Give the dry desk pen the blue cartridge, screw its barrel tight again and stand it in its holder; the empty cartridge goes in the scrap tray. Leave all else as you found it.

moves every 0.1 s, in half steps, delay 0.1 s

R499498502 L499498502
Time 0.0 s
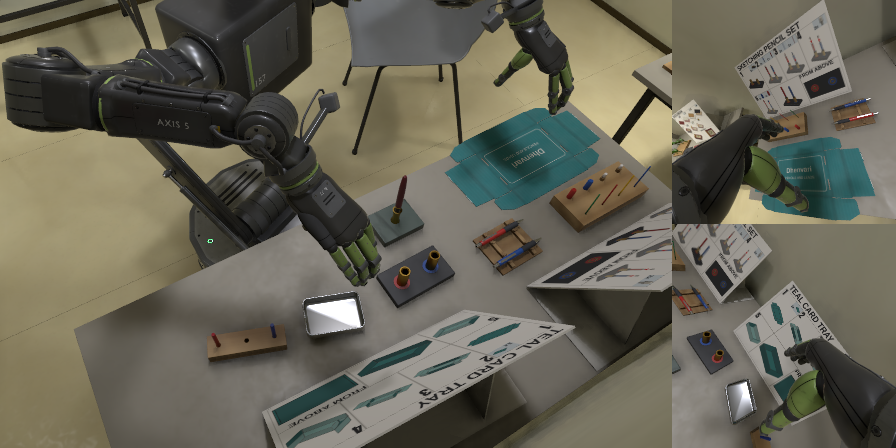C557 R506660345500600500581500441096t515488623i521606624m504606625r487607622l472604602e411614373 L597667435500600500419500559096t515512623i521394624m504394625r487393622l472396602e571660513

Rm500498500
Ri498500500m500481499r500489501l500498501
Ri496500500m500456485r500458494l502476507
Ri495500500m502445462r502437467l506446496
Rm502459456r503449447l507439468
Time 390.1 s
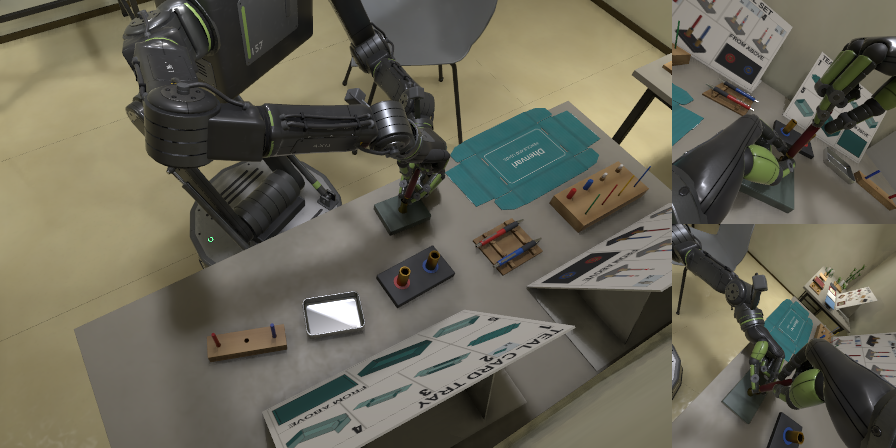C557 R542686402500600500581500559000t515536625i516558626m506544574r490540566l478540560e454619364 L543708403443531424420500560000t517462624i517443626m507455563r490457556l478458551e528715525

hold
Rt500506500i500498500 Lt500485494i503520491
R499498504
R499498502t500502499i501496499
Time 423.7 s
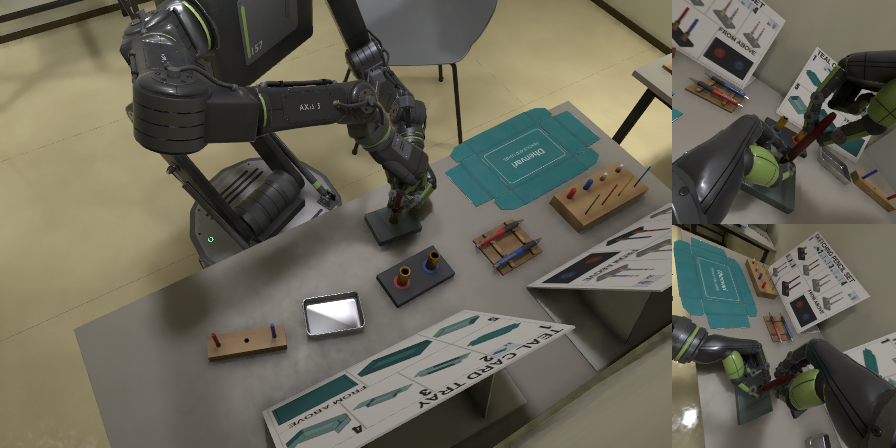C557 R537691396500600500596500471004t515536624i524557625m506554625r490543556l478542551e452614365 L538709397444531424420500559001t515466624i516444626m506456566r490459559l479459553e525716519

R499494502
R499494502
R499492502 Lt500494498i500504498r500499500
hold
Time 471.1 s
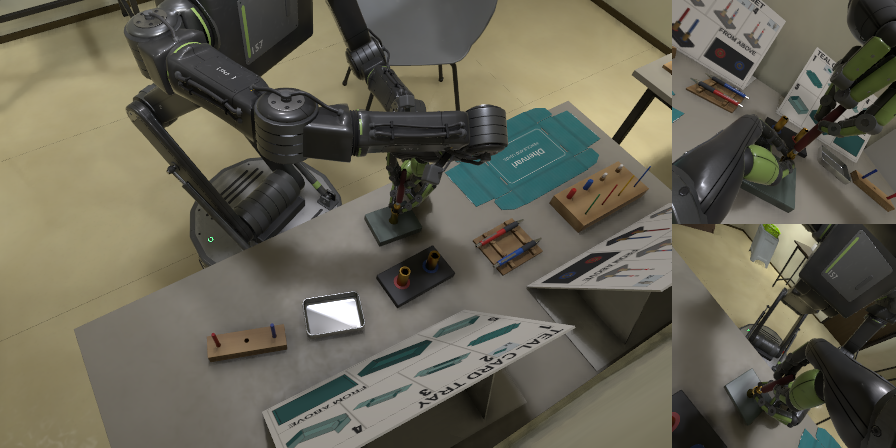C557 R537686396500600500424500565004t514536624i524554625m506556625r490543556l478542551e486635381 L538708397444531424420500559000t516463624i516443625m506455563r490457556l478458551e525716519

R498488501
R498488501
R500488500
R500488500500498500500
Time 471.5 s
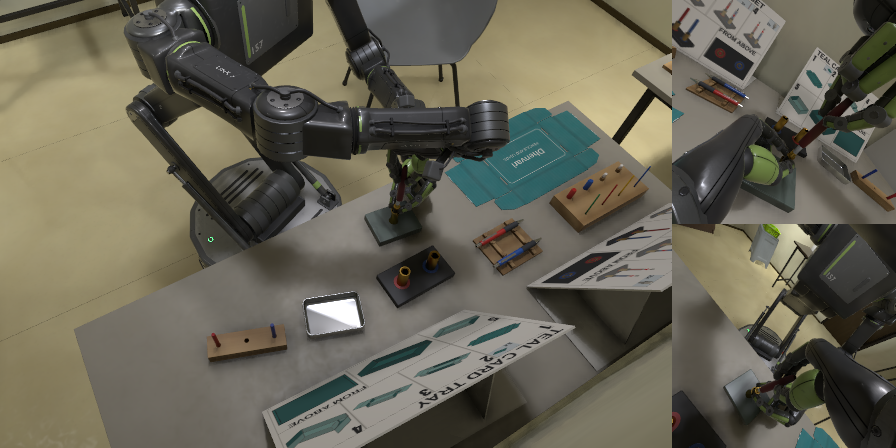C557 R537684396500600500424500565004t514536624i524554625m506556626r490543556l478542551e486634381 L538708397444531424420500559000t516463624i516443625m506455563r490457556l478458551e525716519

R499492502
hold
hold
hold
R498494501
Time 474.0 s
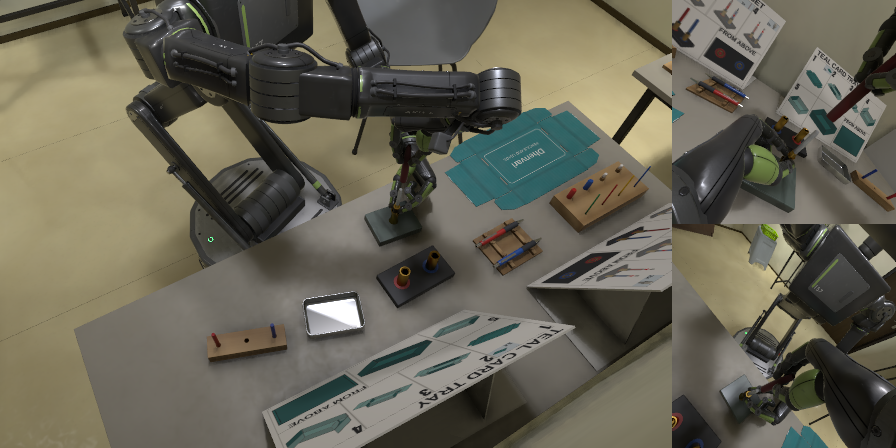C557 R537669396500600500425500566004t516536624i525555626m507555625r490543556l478542551e485620385 L538708397444531424420500559000t516463624i516443625m506455563r490457556l478458551e525716519

R490500492500518500500 Lt500503500i500497500
R487500489500522500500e479494483
R484500488500526500500
R482500486500530500500 Lt500502500m500500502r500501502l500501501
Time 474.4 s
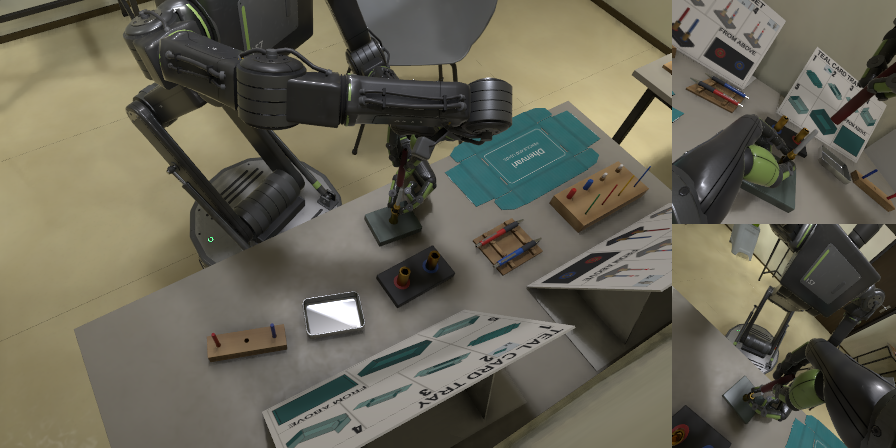C557 R535670393500600500435500576004t516536624i525555626m507555625r490543556l478542551e481619381 L538709397444531424420500559003t516466624i516440625m506455563r490457556l478458551e525716519

R481500482499534498500 Lt500502500m500501505r500502504l501502503
R480504480499536498500 Li499499500m500501504r500501503l501503504
R479504483500538500500 Lt499502500m500501507r500501506l501501505
R480506487500538500500 Lm500500504
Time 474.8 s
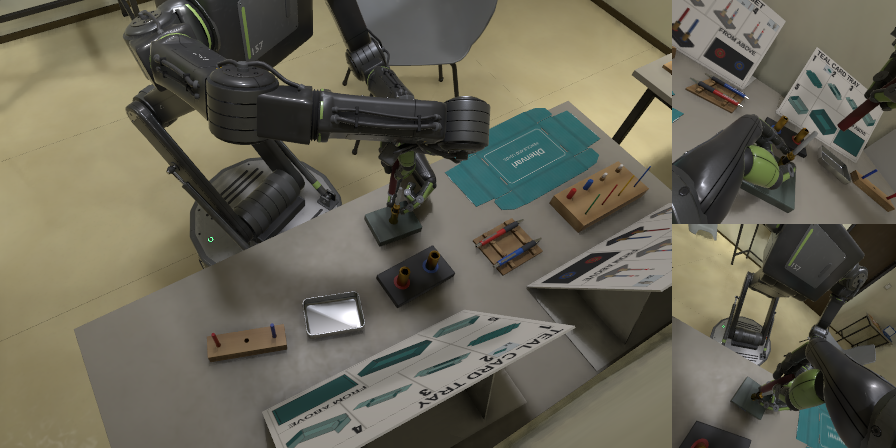C557 R531671390501600499458501591004t516536624i525555626m507555625r490543556l478542551e473619374 L538708397444531424420500559005t516468624i516439625m506457567r490459560l479461554e525716519

R482508486500536500500 Lm500499504r500501505l500501503
R484508486499536498500e456520466 Lm500500502r500500502l500500502
R485508483499536498500 Lm500500502r500500502l500500502
R485510481500536500500 Lm500500502
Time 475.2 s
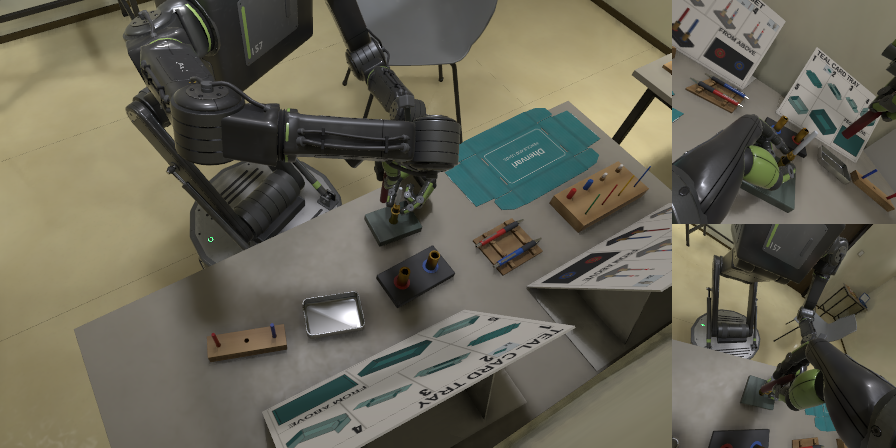C557 R527673386501600499485501599004t516536624i525555626m507555625r490543556l478542551e462620367 L538708397444531424420500559006t515469624i515438625m506457572r490460565l479461558e525716519

R485510483500536500500 Lm500500502
R484510486499536498500
R482510486499536498500
R482510488499536498500
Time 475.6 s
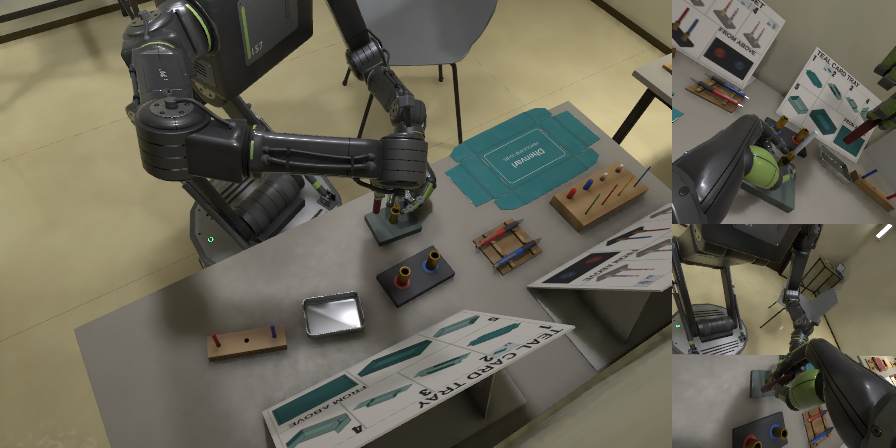C557 R524676382501600499513501599004t516536624i525555626m507555625r490543556l478542551e452622362 L538708397444531424420500559006t515469624i515438625m506457574r490460566l479461559e525716519

R484510488499536498500
R484512488499536498500e454498492
R484512488500536500500
R484512488502536499500
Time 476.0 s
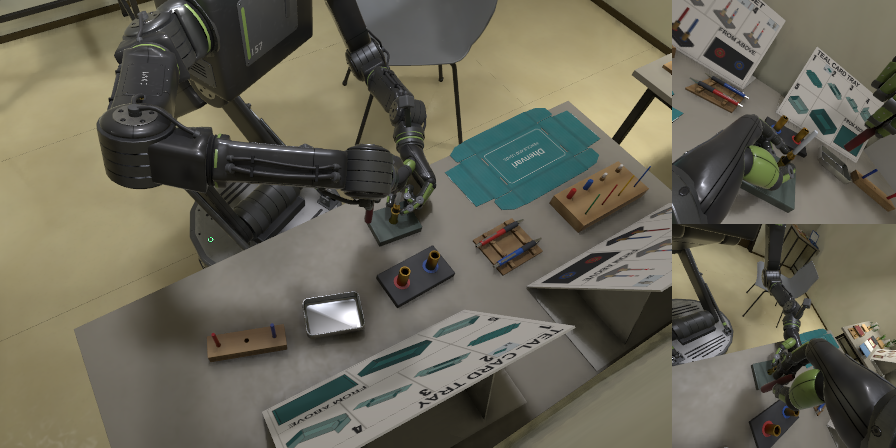C557 R520679379501600498540501592004t516536624i525555626m507555625r490543556l478542551e441623359 L538709397444531424420500559006t515469624i515438625m506457574r490460566l479461559e525716519

R486514487499536498500t500511496i497494497m499496497
R489516489499536498500
R489514491499536498500e462496498
R489516491499538498500
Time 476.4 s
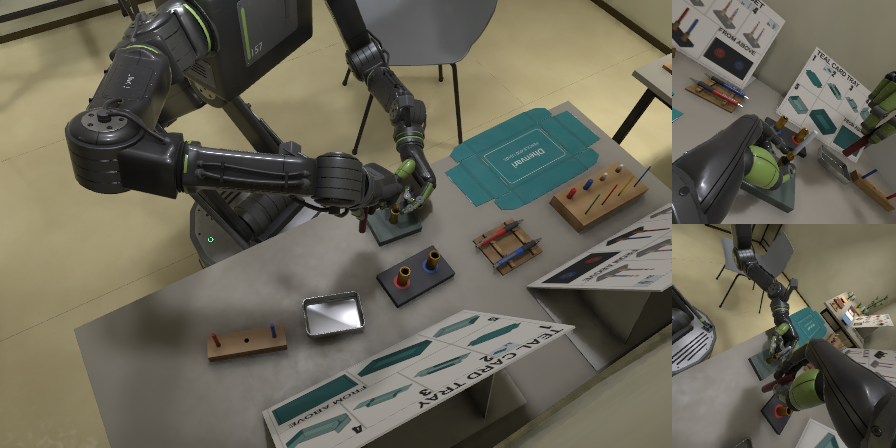C557 R517682376501600498564500577004t515536624i523555625m506555624r490543556l478542551e431624358 L538708397444531424420500559006t515469624i515438625m506457574r490460566l479461559e525717519

R492518492499536498500
R490520492499536498500e468514498
R490518494499536498500
R491518496499536498500e470514498
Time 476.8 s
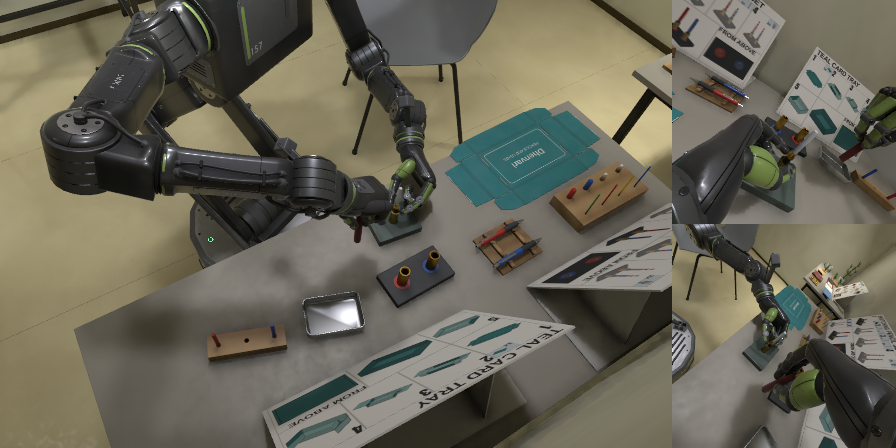C557 R515687373502600498583500556004t515536624i523555625m506556624r490543556l478542551e424624358 L538709397444531424420500559006t515469624i515438625m506457574r490460566l479461559e525716519

R491520498500536500500
R493522498502536499500e479514499
R496522499499536498500e483518498
R496522501499538498500e487518497
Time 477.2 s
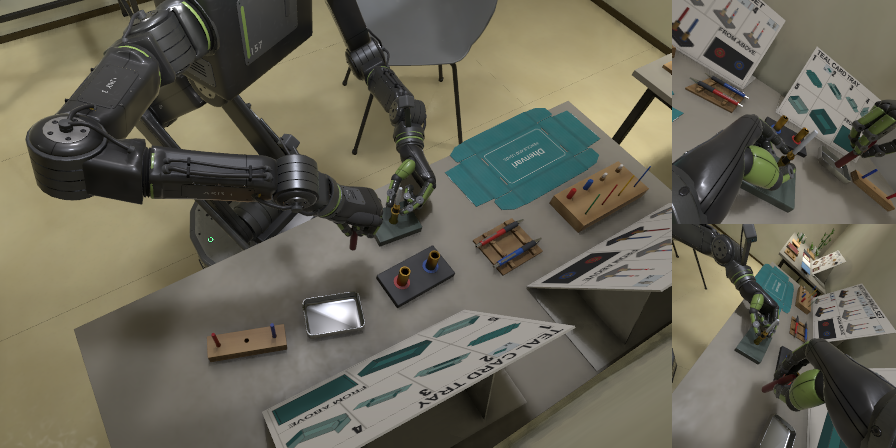C557 R514692372502600498595499531004t515536624i523555625m506556624r490543556l478542551e418627357 L538709397444531424420500559006t515469624i515438625m506457574r490460566l479461559e525716519

R498522501499538498500
R499526502499536498500
R499524504499536498500e501516498
R499524502499538498500
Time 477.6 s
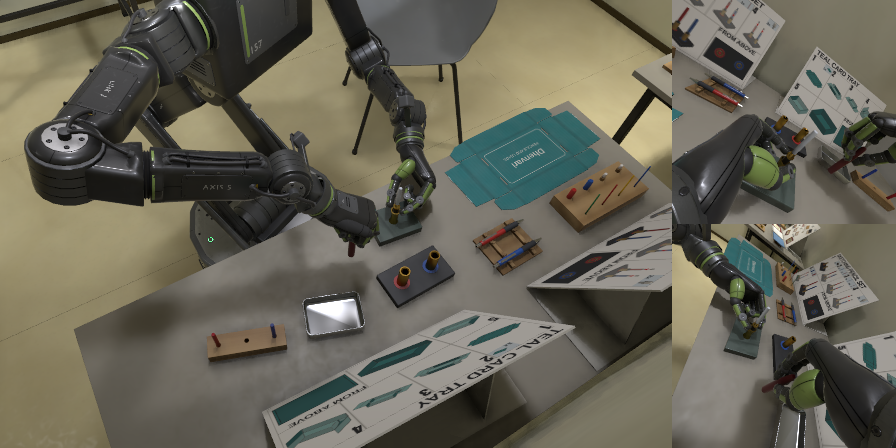C557 R513698372503600497600497504004t515536624i523555625m506556624r490543556l478542551e417629357 L538708397444531424420500560006t515469624i515438625m506457574r490460566l479461559e525715519

R500522500501538498500
R501518502501532498500
R501516502500528500500
R501514504500524500500
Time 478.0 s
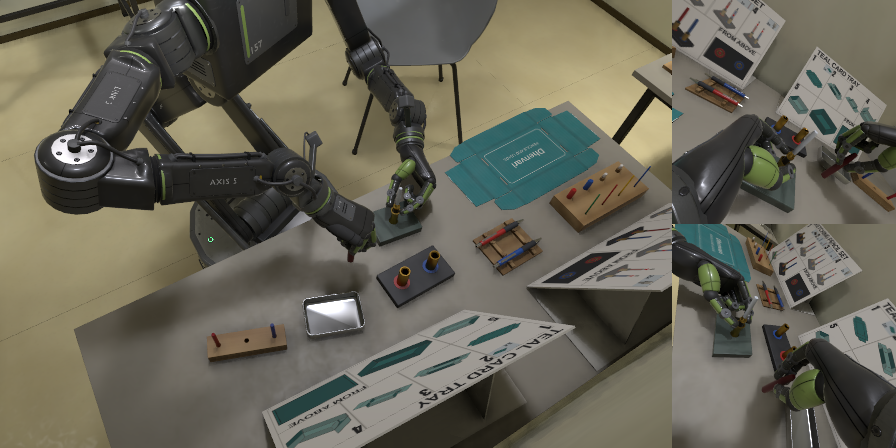C557 R513703372503600497597496478004t515536624i523555625m506556624r490543556l478542551e418633356 L538708397444531424420500559006t515469624i515438625m506457574r490460566l479461559e525715519

R501510504499520498500
R501506502498516499500
R501504502498510501500
R501500504500504500500
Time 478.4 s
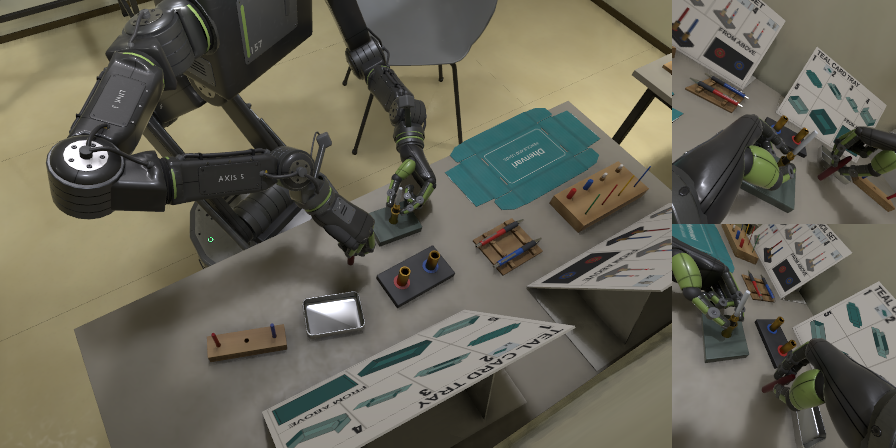C557 R514706372503600496593496464004t515536624i523555625m506556624r490543556l478542551e421635356 L538708397444531424420500559006t515469624i515438625m506457574r490460566l479461559e525715519

hold
R499498502
Ri499493498m500496499
hold
hold
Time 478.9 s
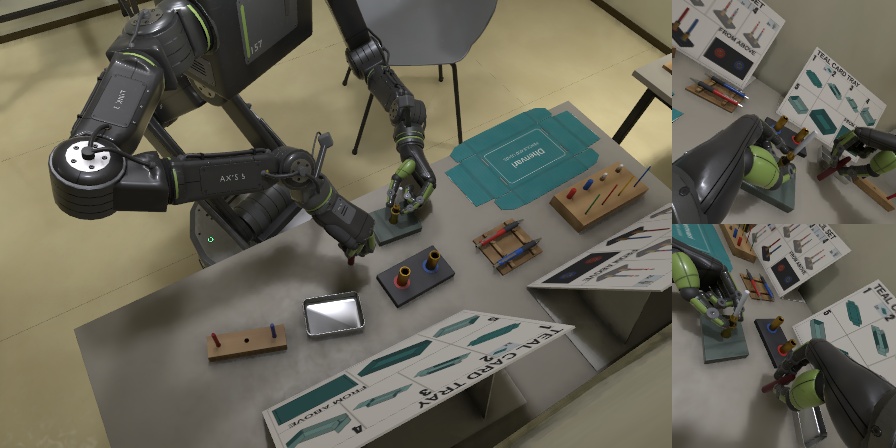C557 R514706372503600496593496463004t515536624i523555625m506556624r490543556l478542551e421636356 L538708397444531424420500559006t515469624i515438625m506457574r490460566l479461559e525715519

L501498504
R499498504
L501498504
hold
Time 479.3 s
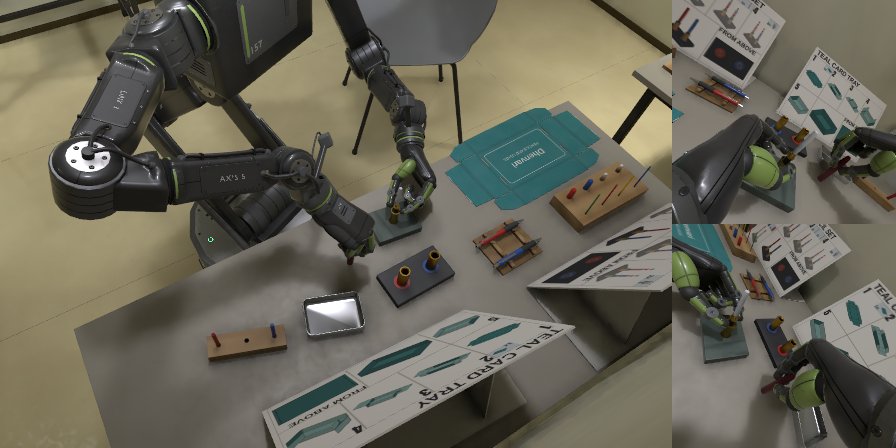C557 R514706372503600496593496463004t515537624i524555626m506556625r490543556l478542551e421636356 L538709397444531424420500559006t515469624i515438625m506457574r490460566l479461559e525715519

R501496504
hold
R499498502
R499502502499500498500
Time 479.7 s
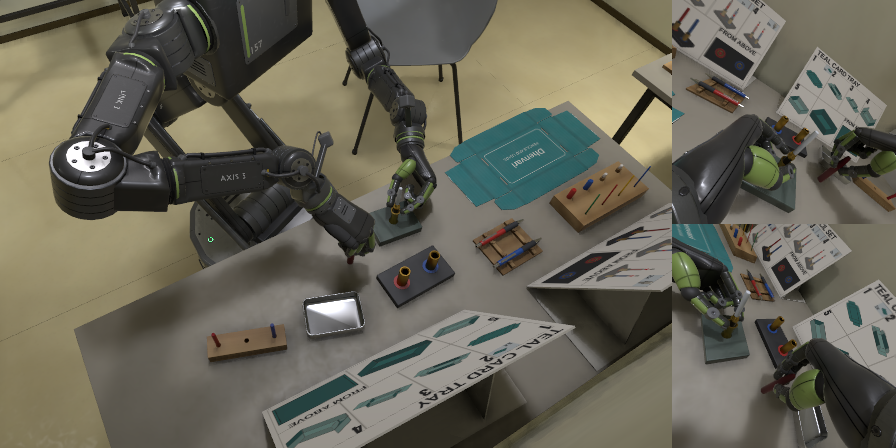C557 R514706372503600496593496463004t515537624i524555626m506556625r490543556l478542551e421636356 L538709397444531424420500559006t515469624i515438625m506457574r490460566l479461559e525715520

R497506503501500496500
R497506503501500496500
R499504502
R499502502499500498500
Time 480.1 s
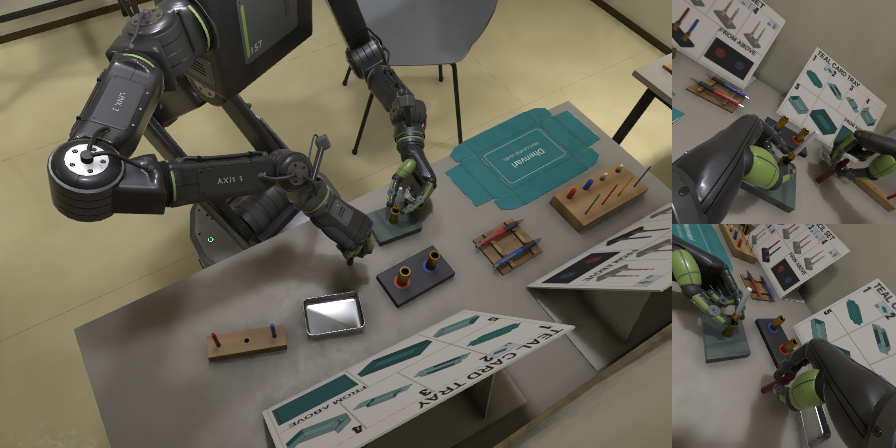C557 R513708372506600497593494463004t515537624i524555626m506556625r490543556l478542551e420637356 L538709397444531424420500559006t515469624i515438625m506457574r490460566l479461559e525715520

R501502502
R501502502
R500502500
hold
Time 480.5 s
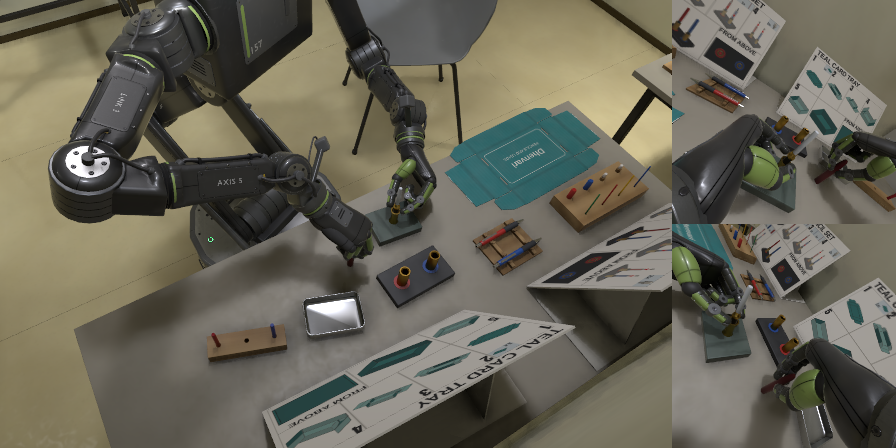C557 R513709372506600497593493464004t515537624i524555626m506556625r490543556l478542551e420638356 L538709397444531424420500559006t515469624i515438625m506457574r490460566l479461559e525715520

R499500502
R501500502
R501500502
R501500502
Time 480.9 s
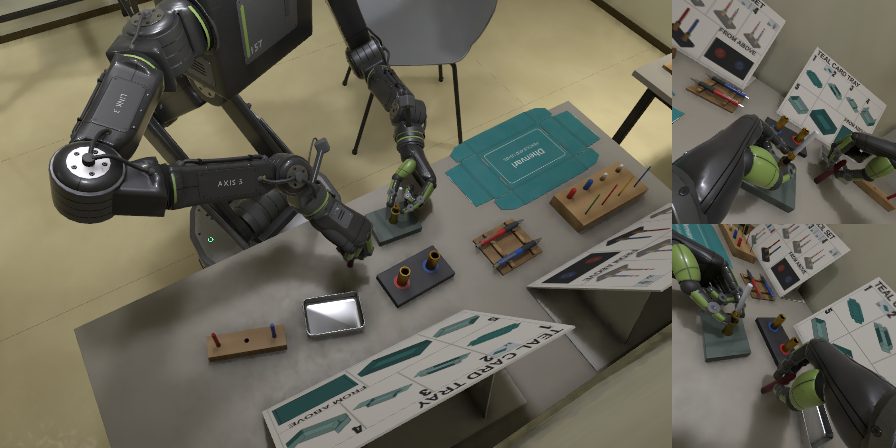C557 R514709372506600497593493463004t515537624i524555625m506556625r490543556l478542551e420638356 L538709397444531424420500559006t515469624i515438625m506457574r490460566l479461559e525715520

R501498502
hold
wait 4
Rt501508498i499494498
Rt501506498i499495498m500497498
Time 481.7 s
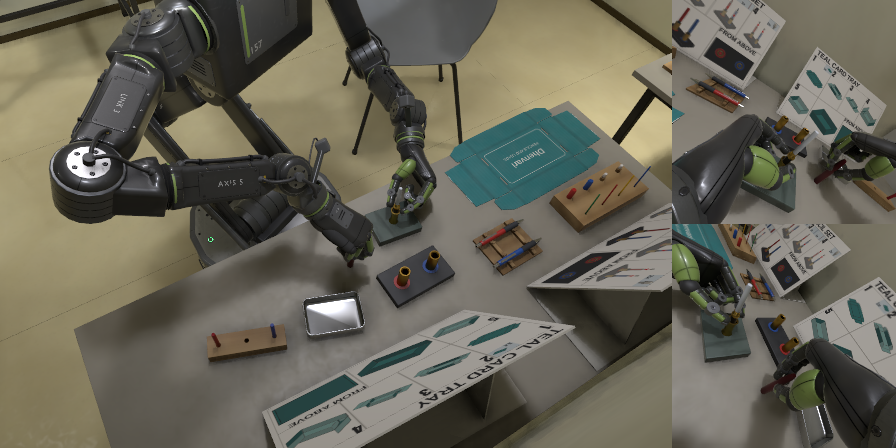C557 R514709372506600497593493463004t515537624i524555625m506556625r490543556l478542551e420638356 L538709397444531424420500559006t515469624i515438625m506457574r490460566l479461559e525715519

Rt501505499m500497499r499500500
Rt501504499i499497499m500498500r499500501
Rm500499500r500500502l500499501
Rt501504499r500500502l501499502
Rt500503499i499498499
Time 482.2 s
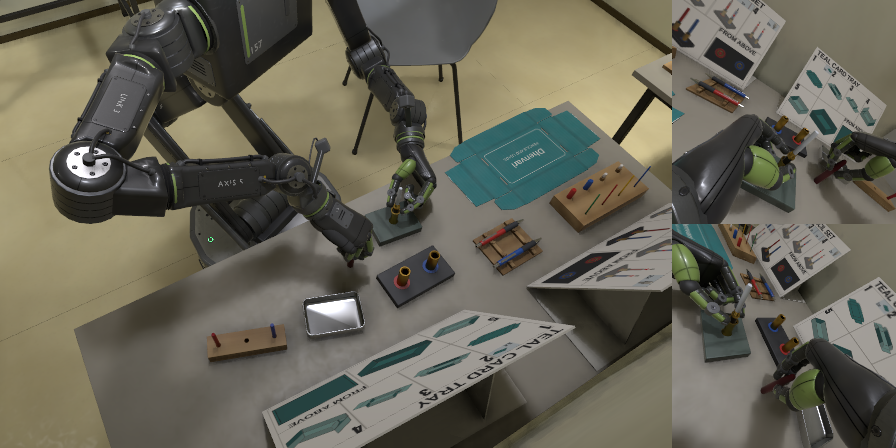C557 R514709372506600497593493463005t515535624i524555625m506556625r490542557l478541552e420638356 L538709397444531424420500559006t515469624i515438625m506457574r490460566l479461559e525715520

Rt500501500i500499500m500499500r500500499l500501500
Rt500499500i500501500m500501500l500501499
Rt500497500i500503500m500503500
Rt500495500i500505500m500505500l500500499
Rt501488500i501514500m500515500r500498503l501498502
Rt501492500i500512500m500511500r500497504l500499503
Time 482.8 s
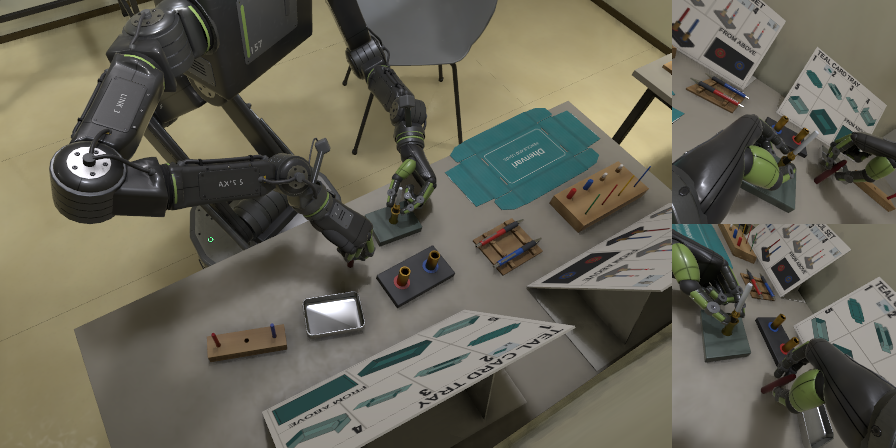C557 R514709372506600497593493463013t514531624i524559626m506560625r490542557l478542552e420638356 L538709397444531424420500559006t515469624i515438625m506457574r490460566l479461559e525715520

Rr500499506l500499503
Rl501498503
Rr500500503l501499505
Rr500500502
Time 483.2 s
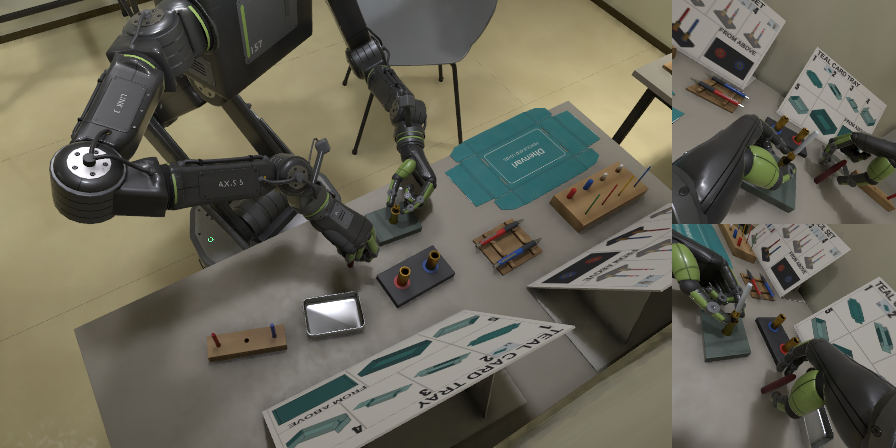C557 R514709372506600497593493463030t515524624i524570625m506570625r490541563l479539556e420638356 L538709397444531424420500559006t515469624i515438625m506457574r490460566l479461559e525715520

Rr500500502
Rr500500502
hold
Rr500500501
R499496502
R499490502
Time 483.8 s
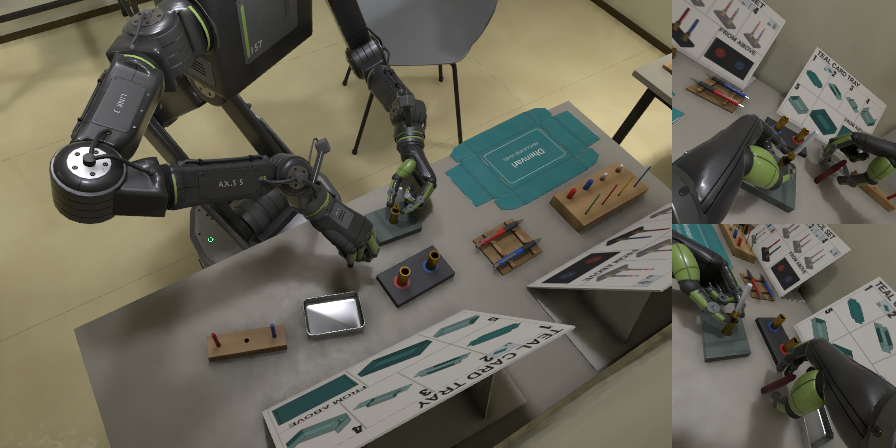C557 R514709372506600497593493463030t515524624i524570625m506570625r490540566l479539559e420638356 L538709397444531424420500559006t515469624i515438625m506457574r490460566l479461559e525715520

R499484504
R501482504
R501480502
R499476502
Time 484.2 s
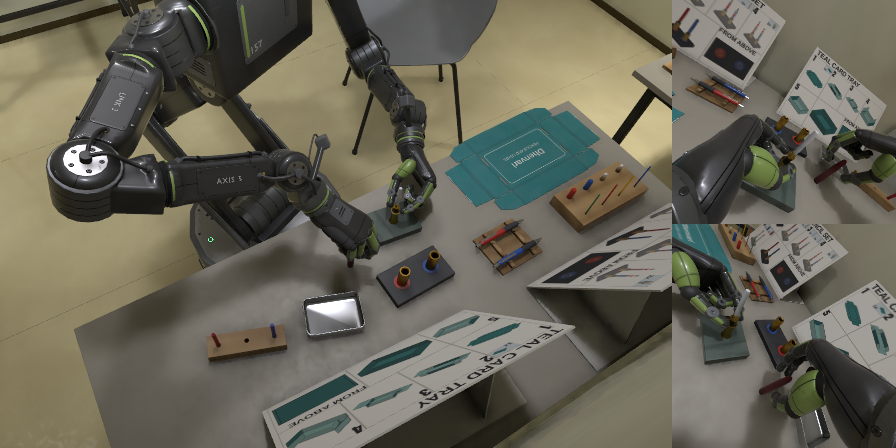C557 R514706372506600497593493464030t515524624i524570625m506570625r490540566l479539559e420637356 L538709397444531424420500559006t515469624i515438625m506457574r490460566l479461559e525715520

R499470502
R499470504
R502470506
R504468507
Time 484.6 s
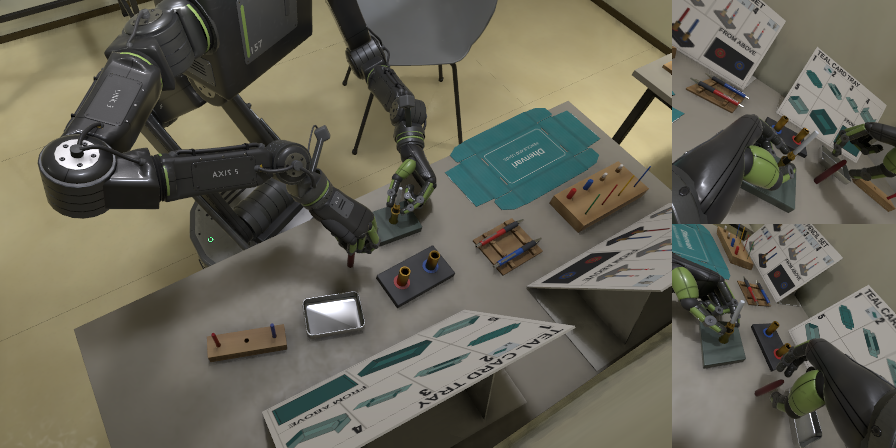C557 R513701372506600497593493463030t515524624i524570625m506570625r490540566l479539559e418635356 L538709397444531424420500559006t515469624i515438625m506457574r490460566l479461559e525715520

R504468507
R505466509
R508464512501500502500
R515468517
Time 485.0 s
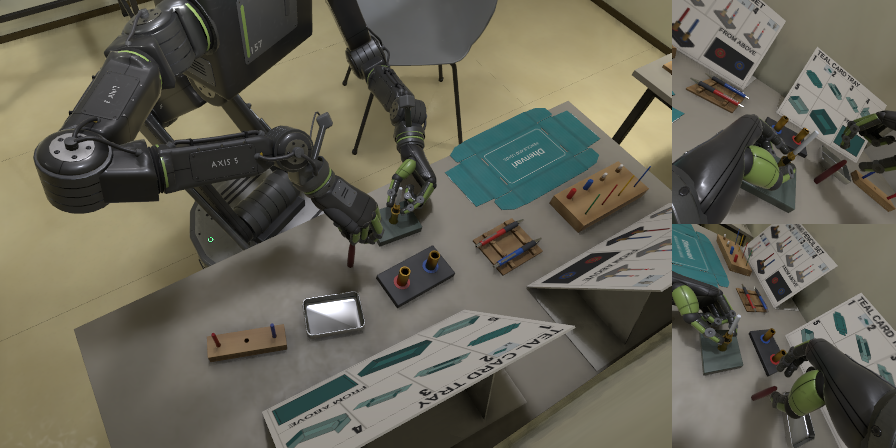C557 R515694374506600497593493463030t515524624i524570625m506570625r490540566l479539559e418633356 L538709397444531424420500559006t515469624i515438625m506457574r490460566l479461559e525715520

R520474521501500502500e530476502
R523476525501500504500
R526480526
R528484528502500501500
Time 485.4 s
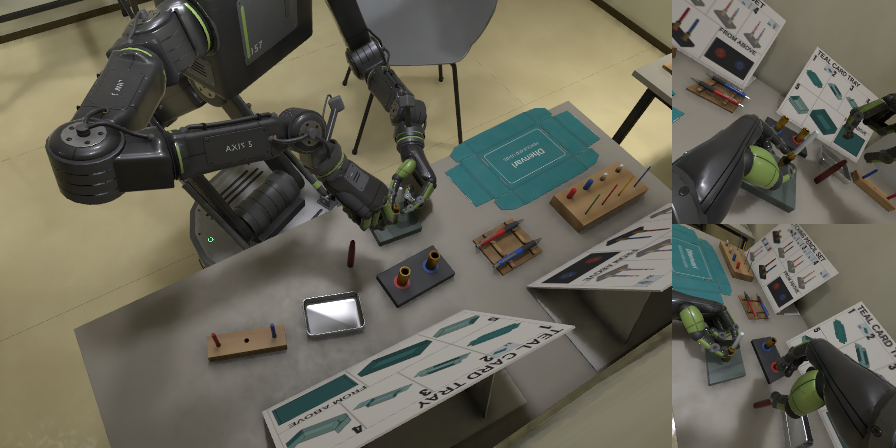C557 R519688378504600497593495463030t515524624i524570625m506570625r490540566l479539559e424628357 L538709397444531424420500559006t515469624i515438625m506457574r490460566l479461559e525716519

R526488528503500503500
R524488529
R524488529501500502500
R524488529501500502500
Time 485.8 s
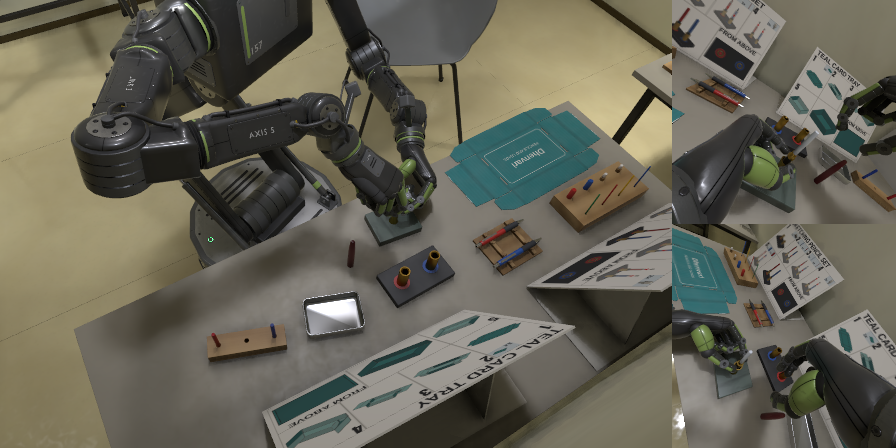C557 R525686384502600499593498463030t515524624i524570625m506570625r490540566l479539559e433625357 L538709397444531424420500559006t515469624i515438625m506457574r490460566l479461559e525716519

R525488531501500502500
R526490528501500502500
R526492526e538486510
R524492527 L498498501
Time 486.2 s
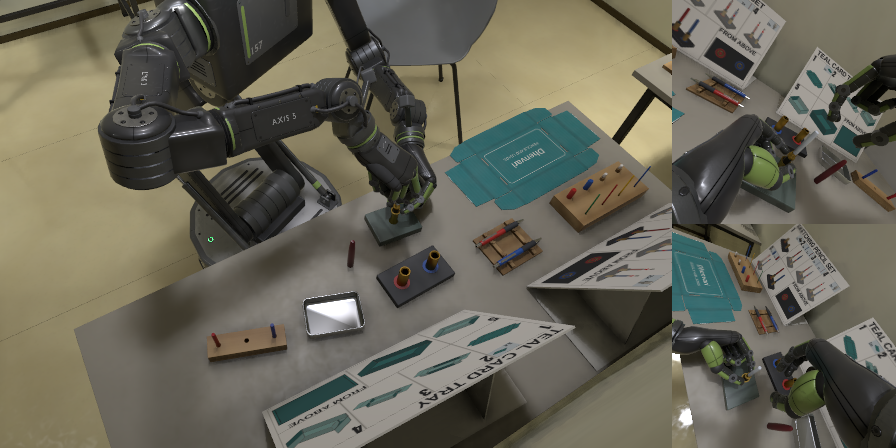C557 R531684389500600500593500463030t515524624i524570625m506570625r490540566l479539559e442623359 L538709397444531424420500559006t515469624i515438625m506457574r490460566l479461559e525716519

R522494527 L498496501
R520500528 L498496499
R519506526 L498496499
R512516515
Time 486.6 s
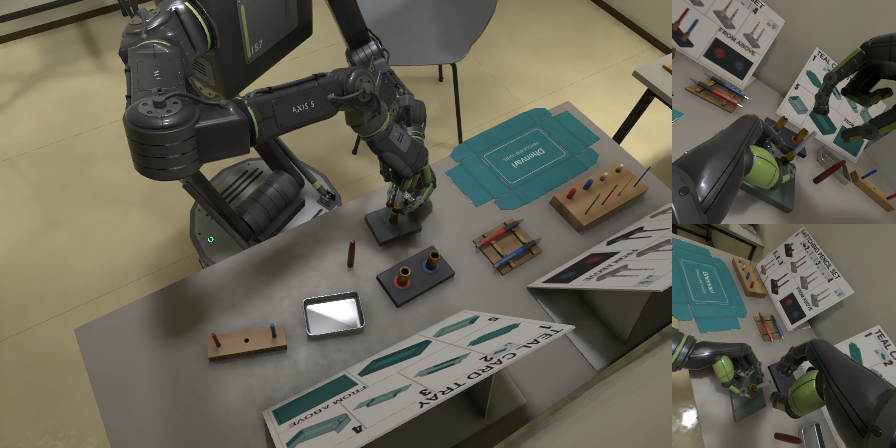C557 R536684395500600500593500463030t515524624i524570625m506570625r490540566l479539559e449621361 L538708397444531424420500559006t515469624i515438625m506457574r490460566l479461559e525715519

R504524507
R499526502
R496524501
R499522502e506506500
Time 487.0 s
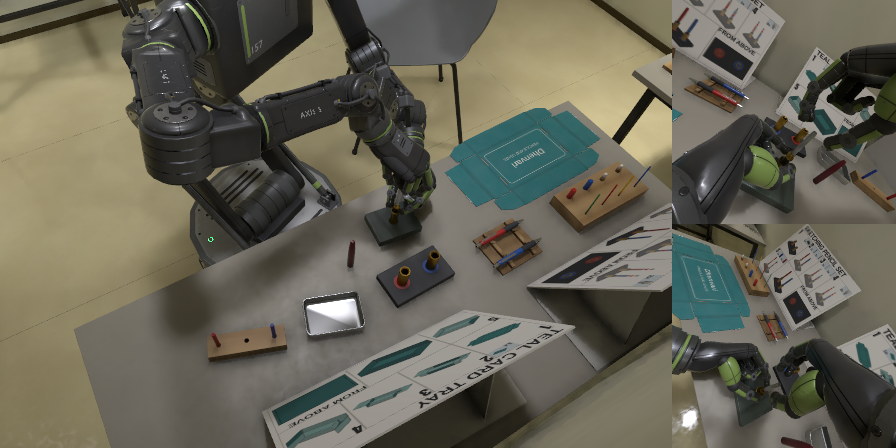C557 R537690396500600500593500463030t515524624i524570625m506570625r490540566l479539559e453624362 L538708397444531424420500559006t515469624i515438625m506457574r490460566l479461559e525715519

R501518502
R501516502
R499514502
hold
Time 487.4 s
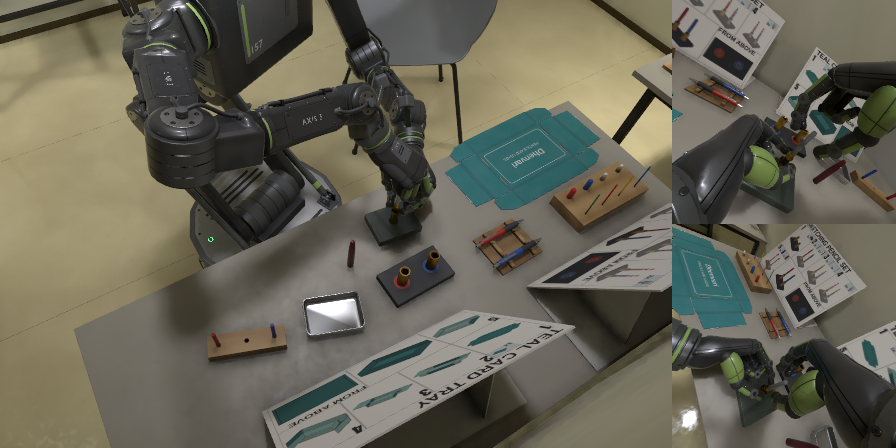C557 R537694396500600500593500463030t515524624i524570625m506570625r490540566l479539559e454626362 L538708397444531424420500559006t515469624i515438625m506457574r490460566l479461559e525715519

R499500502
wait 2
R498500499t500504500i500495500m500495500
R497502497
Rt500504500i500495500m500495500
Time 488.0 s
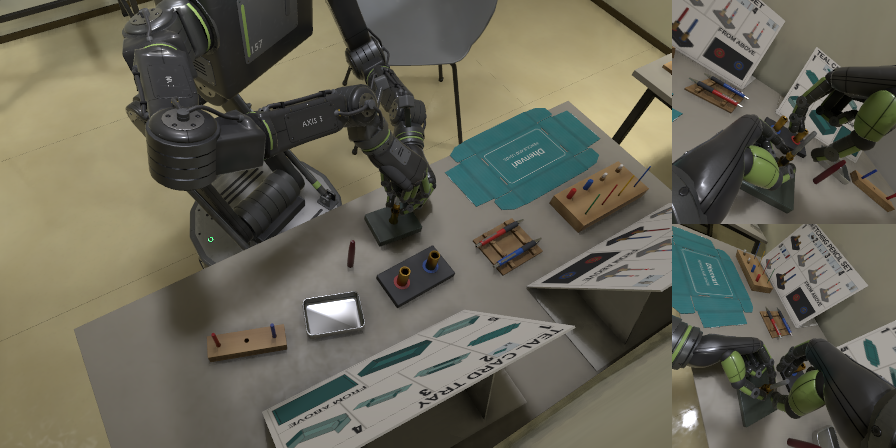C557 R537695396500600500593500463029t515525624i524569626m506569625r490540566l479539559e454626361 L538708397444531424420500559006t515469624i515438625m506457574r490460566l479461559e525715519

Rt500501500i500499500m500499500
R500498500t500503499i499498499m500498499r500500499l500500499
Rt500502500i500499500m501499500r500500501l500500501
Rt500502500i500498500m500498500r500500499l500500499
